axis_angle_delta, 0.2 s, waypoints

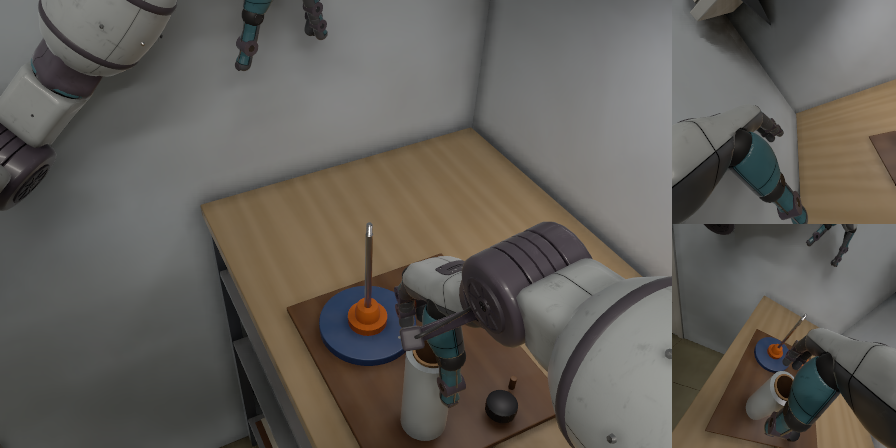R 595 -85 158, 0 0 -100, 50 87 0, 96, tips 21 1 153, 30 115 155, 6 119 155. L 762 347 341, 0 0 -100, -100 0 0, 119, tips 21 13 152, 30 -130 154, 6 -130 154. Camera 192 -350 767, 52 54 -66, 71 -70 -2

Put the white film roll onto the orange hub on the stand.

right position: 0.0 0.1 -1.6; rotation: 0.30 -0.93 0.23 0.2; gripper: 8.3; thumb: 0.0 0.5 0.0; index: 0.0 -0.5 0.0; middle: 0.0 -1.1 0.0
left position: 0.0 0.0 0.0
